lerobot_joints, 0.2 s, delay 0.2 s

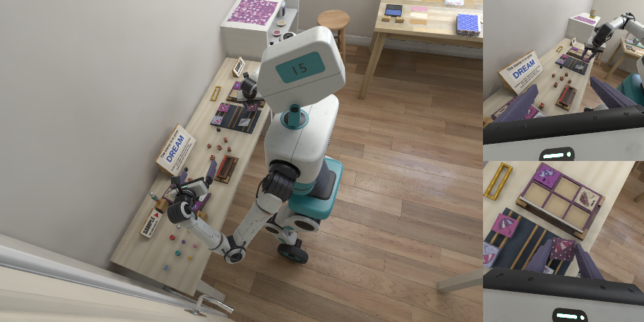R joints 99 53 -101 129 -103 102 141, 387 -287 61, 17 -36 -92, -91 -41 -1, 57. L joints 24 44 28 119 -69 105 -4, 378 251 256, 30 -83 -47, -82 -47 31, 128. Torso joints 330. Base. Camera -103 641 1181, 30 -44 -85, -91 -39 -12
{"right_j1.pos": 98.9, "right_j2.pos": 53.1, "right_j3.pos": -101.1, "right_j4.pos": 129.4, "right_j5.pos": -103.4, "right_j6.pos": 101.8, "right_j7.pos": 141.0, "right_grip.pos": 44, "left_j1.pos": 24.4, "left_j2.pos": 43.7, "left_j3.pos": 27.9, "left_j4.pos": 119.2, "left_j5.pos": -69.3, "left_j6.pos": 104.7, "left_j7.pos": -3.8, "left_grip.pos": 100, "t1.pos": 329.8, "forward.pos": 0.0, "left.pos": 0.0, "turn_left.pos": 0.0}

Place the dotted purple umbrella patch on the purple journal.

{"right_j1.pos": 101.8, "right_j2.pos": 72.0, "right_j3.pos": -101.4, "right_j4.pos": 138.7, "right_j5.pos": -110.6, "right_j6.pos": 88.8, "right_j7.pos": 97.0, "right_grip.pos": 40, "left_j1.pos": 24.0, "left_j2.pos": 43.4, "left_j3.pos": 28.1, "left_j4.pos": 119.3, "left_j5.pos": -69.6, "left_j6.pos": 104.7, "left_j7.pos": -4.1, "left_grip.pos": 100, "t1.pos": 332.2, "forward.pos": 0.1, "left.pos": 0.0, "turn_left.pos": 0.0}
